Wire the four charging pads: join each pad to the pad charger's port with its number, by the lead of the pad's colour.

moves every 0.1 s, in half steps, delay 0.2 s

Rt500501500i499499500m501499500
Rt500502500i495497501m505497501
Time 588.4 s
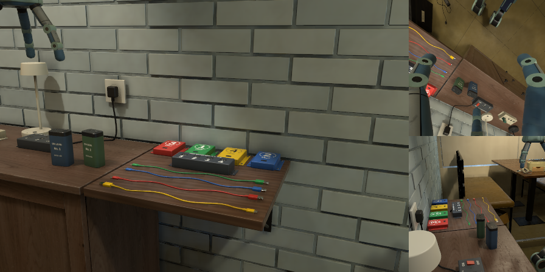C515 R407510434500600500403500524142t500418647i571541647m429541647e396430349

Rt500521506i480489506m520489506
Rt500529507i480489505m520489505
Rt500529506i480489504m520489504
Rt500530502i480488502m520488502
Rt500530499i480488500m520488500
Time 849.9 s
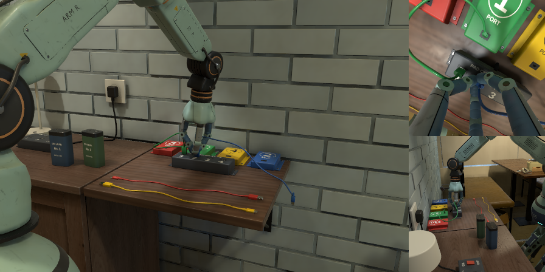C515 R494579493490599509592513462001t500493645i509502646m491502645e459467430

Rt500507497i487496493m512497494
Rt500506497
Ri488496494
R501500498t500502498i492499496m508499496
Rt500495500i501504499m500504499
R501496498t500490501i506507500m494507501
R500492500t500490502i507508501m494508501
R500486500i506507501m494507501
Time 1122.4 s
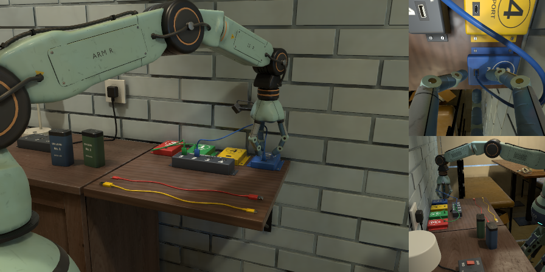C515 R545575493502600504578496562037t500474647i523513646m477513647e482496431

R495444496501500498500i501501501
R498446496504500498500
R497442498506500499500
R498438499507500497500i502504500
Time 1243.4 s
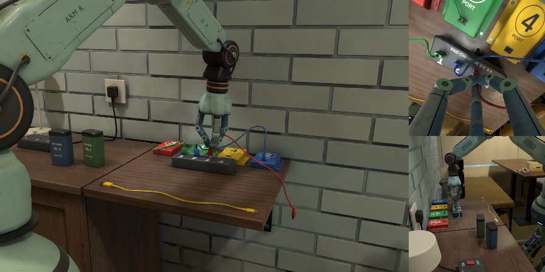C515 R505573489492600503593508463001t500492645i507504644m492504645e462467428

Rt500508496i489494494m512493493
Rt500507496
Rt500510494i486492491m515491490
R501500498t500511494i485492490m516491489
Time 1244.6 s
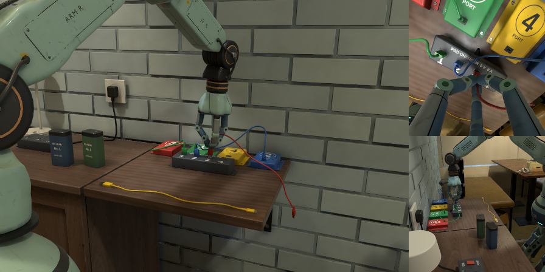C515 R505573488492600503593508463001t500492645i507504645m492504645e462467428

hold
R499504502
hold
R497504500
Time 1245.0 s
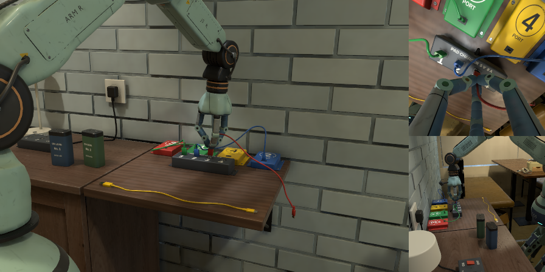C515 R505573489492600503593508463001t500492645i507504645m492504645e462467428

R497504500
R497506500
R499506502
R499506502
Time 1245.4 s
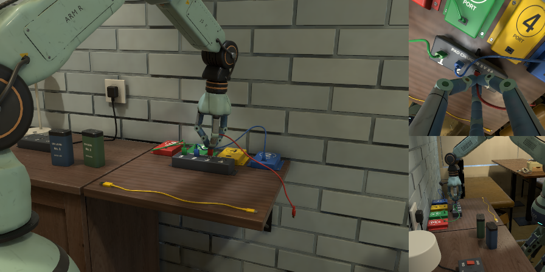C515 R505573489492600503593508463001t500492645i507504645m492504645e462467428

hold
hold
hold
R500506500
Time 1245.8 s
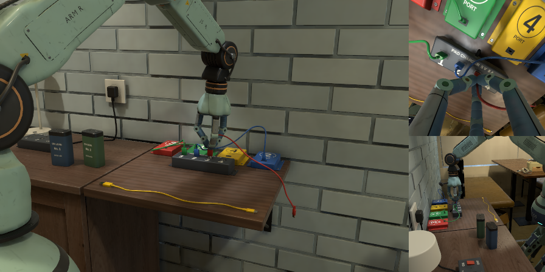C515 R505573489492600503593508463001t500492645i507504645m492504645e462467428

hold
R500506500
R500508500
hold
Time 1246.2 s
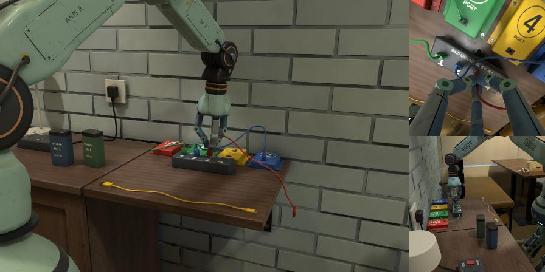C515 R505573489492600503593508463001t500492645i507504645m492504645e462468429

R500508500
hold
R500510500
hold
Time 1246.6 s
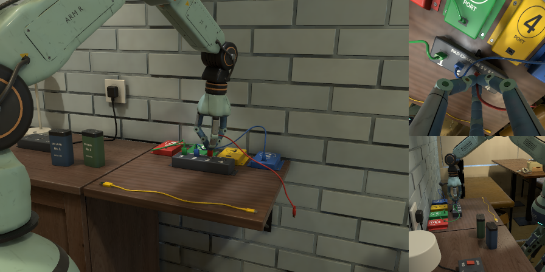C515 R505574489492600503593508463001t500492645i507504644m492504645e462468429

R500510500
hold
R499510502
hold
hold
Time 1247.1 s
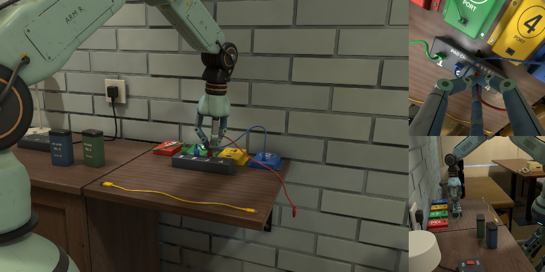C515 R505574489492600503593508463001t500492645i507504644m492504645e462468429

R498512499t500511494
hold
R498512499
R500514497
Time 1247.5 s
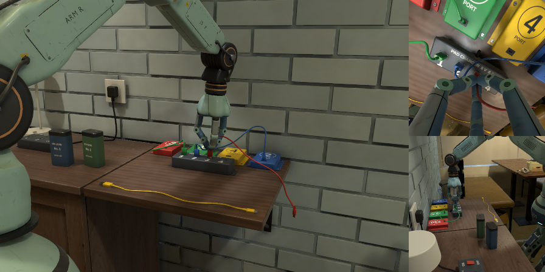C515 R505574489493600503593508463001t500492645i507504644m492504645e462468429

hold
R498514499
hold
hold
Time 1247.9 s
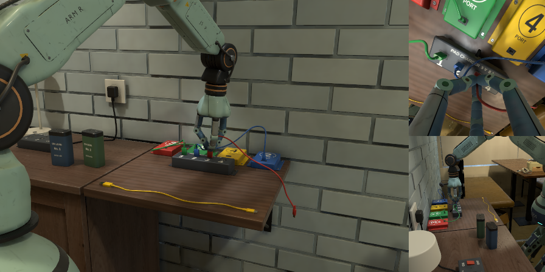C515 R505575489492600503593508463001t500492645i507504644m492504645e462468429

hold
hold
R498512499
R500512497
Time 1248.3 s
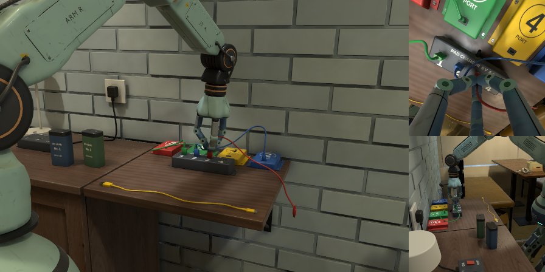C515 R504575489492600503593508463001t500492645i507504644m492504645e462468429

R501512498
R501512498
R500512497
R498512499i487493491
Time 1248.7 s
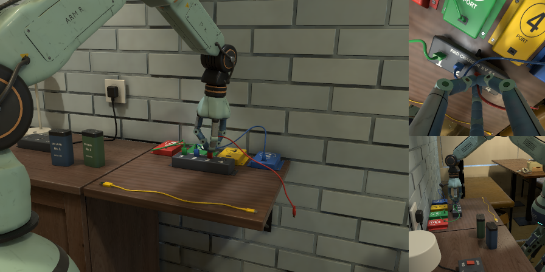C515 R505575489492600503593508463000t500493644i505503644m492505645e463468429

R498514499
hold
hold
hold
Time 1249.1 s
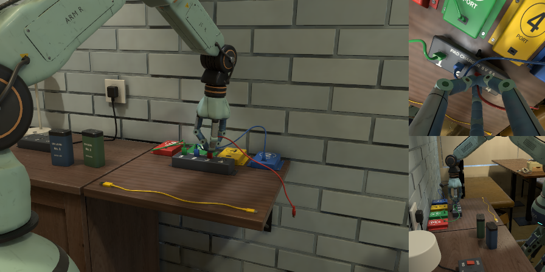C515 R504575489493600503593508463000t500493644i505502643m492505645e462468429

hold
hold
hold
hold
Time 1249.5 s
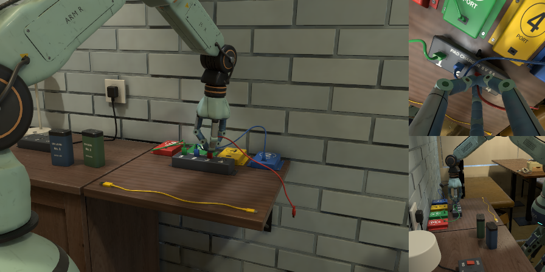C515 R504575489493600503593508463000t500493644i505502643m492505645e462468429

hold
hold
hold
hold
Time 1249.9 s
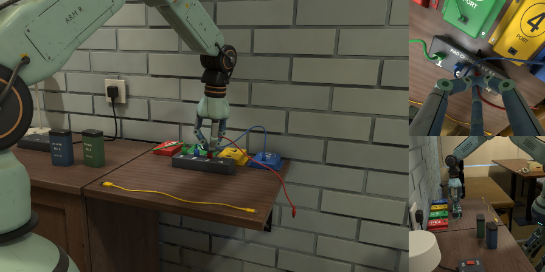C515 R504575489493600503593508463000t500493644i505502643m492505645e462468429

hold
hold
hold
hold
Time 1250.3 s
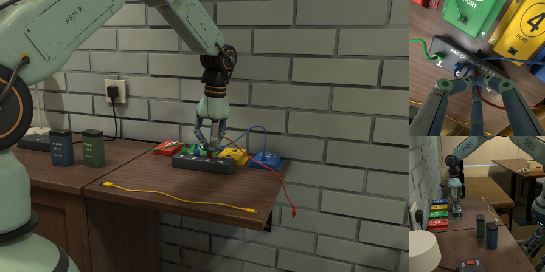C515 R504575489493600503593508463000t500493644i505502643m492505645e462468429

R500512500
R500510500
R500508500
R500506500
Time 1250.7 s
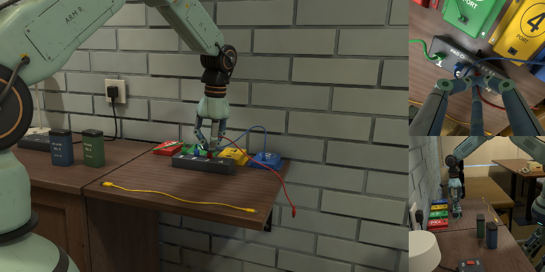C515 R504575489493600503593508463000t500493644i505502643m492505645e462468429

hold
R502504501
hold
hold
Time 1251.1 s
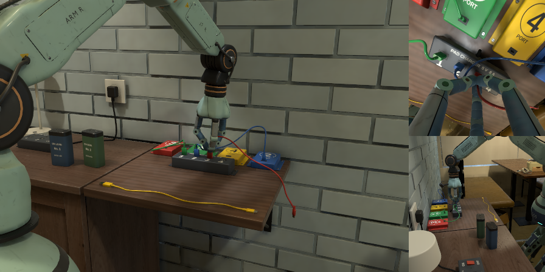C515 R504575489492600503593508463000t500493644i505502643m492505645e462468429

hold
Rt500509495i489494493m515491491
Rt500500498i498499498m505497496
Rt500489501i510506502m494504500
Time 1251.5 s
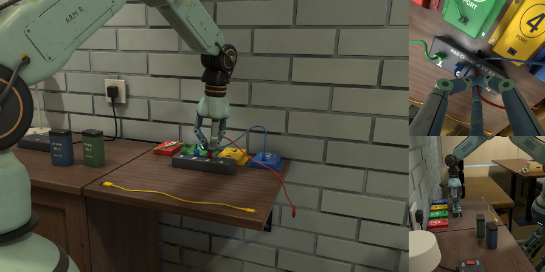C515 R504575489492600503593508463000t500493645i505502643m492505645e462468429

Rt500485502i514509503m488507502
Rt500486503i515511504m488508502
Ri510506502
Ri504502501m497502501
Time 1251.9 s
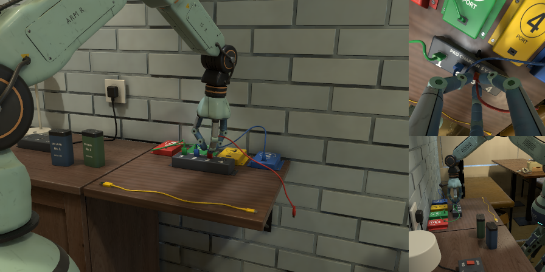C515 R505576489492600503593508463023t500480646i517509646m483510646e463468429

Rt500496501
Ri499500500
hold
hold
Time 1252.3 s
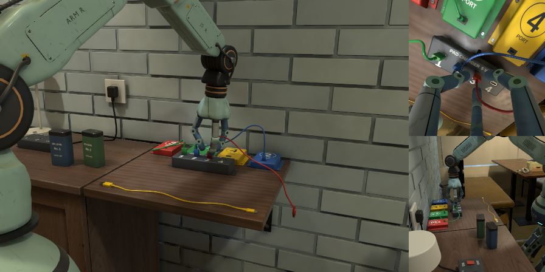C515 R505576489492600503593508463031t500477647i521512647m480512647e463468429

hold
hold
hold
R500490500
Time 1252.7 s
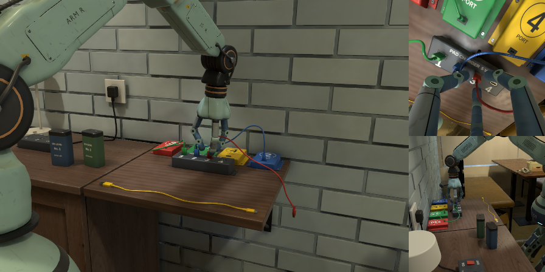C515 R505576489492600503593508463031t500477647i520512647m480512647e463468429

R500478500501500498500
R501464498500500497500
R502452497498500496500
R502450497498496496500t500499500
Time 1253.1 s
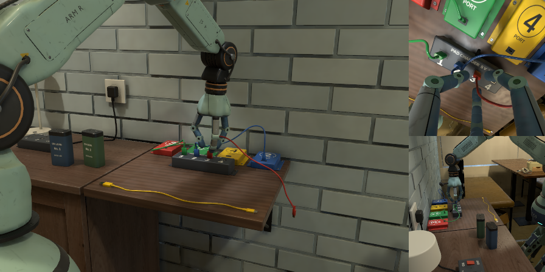C515 R505571489493600503593507463031t500476647i520512647m480512647e461466428

R504452495499492494500t500502500
R505454489499488494500
R506454485498484496500
R506460482498484496500
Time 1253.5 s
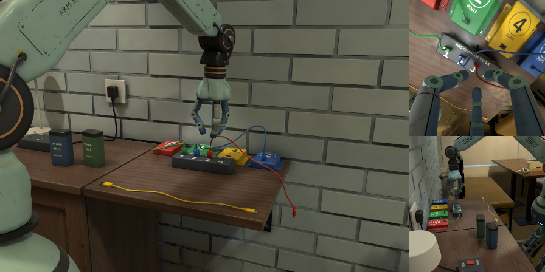C515 R506560487497600502595503468031t500477647i520512647m480512647e458461424

R504466481498488496500
R502474484500490497500
R503482490498492499500
R502490494
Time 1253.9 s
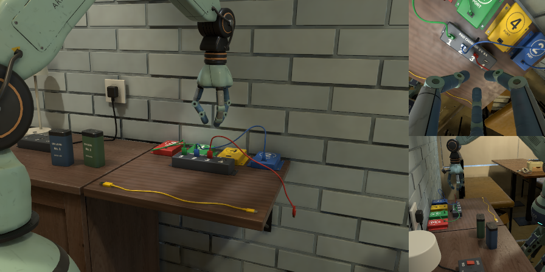C515 R507553483500600501598500478030t500477647i520512647m480512647e456456420

hold
hold
hold
hold
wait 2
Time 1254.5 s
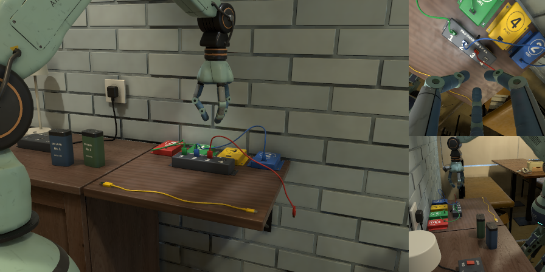C515 R507551482500600500598500480030t500477647i520512647m480512647e456456420

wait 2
R513500492500494500500t500502499i498499499m502499499
R529502484500488500500t500505498i494496497m507496497
R544506477502484501500t500505500i496497500m505497500
R552508476502478501500t500502499i498499499m502499499
R559510473502476501500t500504498i495497498m505497498
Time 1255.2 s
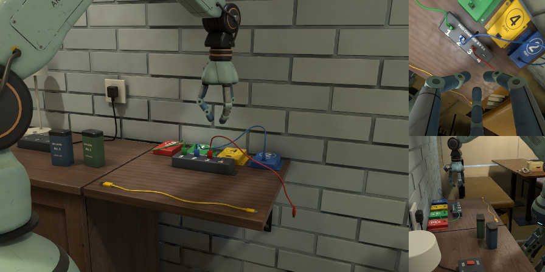C515 R512552479500600501599501487021t500481646i516509645m484509645e459457419

R558512471502476501500t500501500i499500500m501499500
R557514469502476501500t500503500i496498499m505497499
R553516472500476500500t500504499i495497498m505497498
R552518473500476500500t500499500i500500501m500500501
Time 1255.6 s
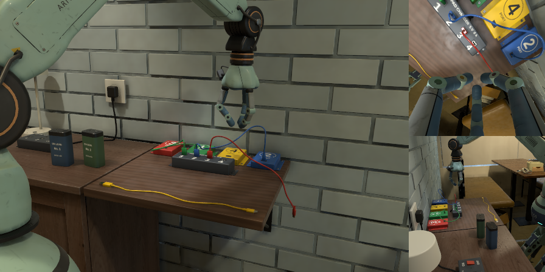C515 R525555473498600502600502506016t500484645i514508645m487507645e466460418

R552520473502476501500t500497501i503502502m496503502
R549520474502476501500
R549520474502476501500m497502501
R545524476502478501500t500500501
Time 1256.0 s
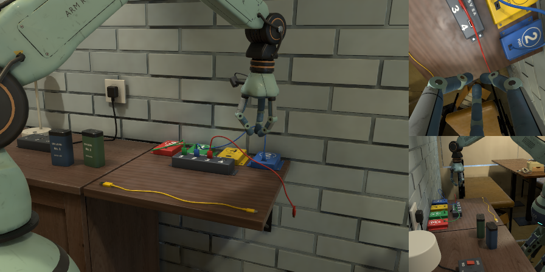C515 R537559467497600502597503525017t500483646i514508646m486508646e473465417

R545528476502478501500
R544532473503478502500
R546538471503478502500
R544542473503478502500
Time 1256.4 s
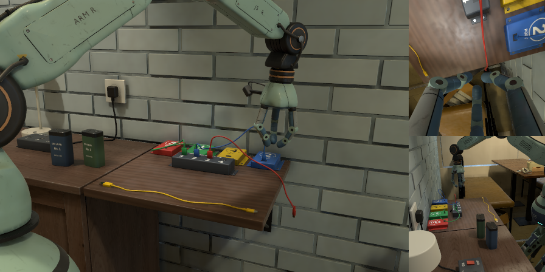C515 R546565461494600503591504541019t500483647i515509646m485509646e481472416

R542544476503478502500
R538546478503480502500
R534542480502482501500
R525532486502486501500
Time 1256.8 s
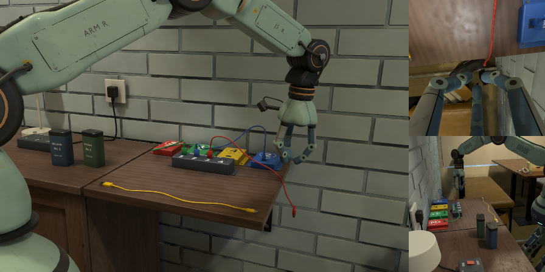C515 R556574456491600504583505556019t500483647i515509646m485509646e489482414

R514522491502492501500
R506512495
R504504498
hold
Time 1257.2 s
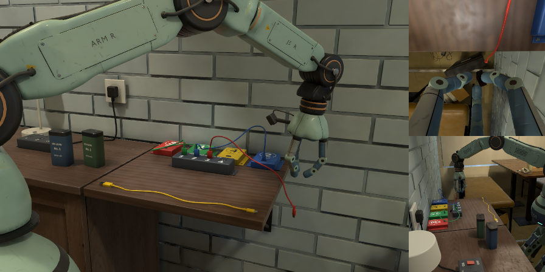C515 R559580453490599504579505562019t500483647i515509646m485509646e493487413

R500500500500498500500
hold
hold
hold
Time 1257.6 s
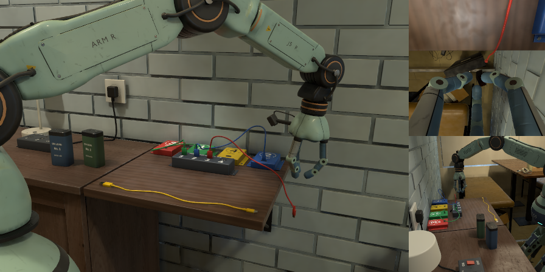C515 R560580453490599504578505562019t500483647i515509646m485509646e493488413

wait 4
R506506505500508500500
R512516511499514502500
R515528513498522506500
R518534516497528508500
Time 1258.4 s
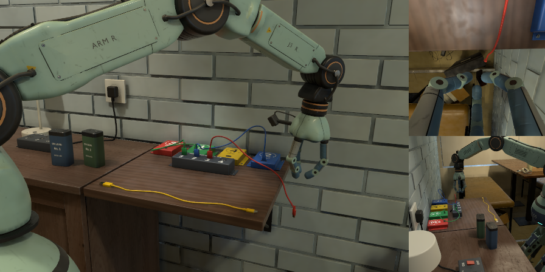C515 R561581454490599504581506558019t500483647i515509646m485509646e494491414

R515536516497530508500
R511536515498530506500
R509536511498530506500
R507536510498528506500
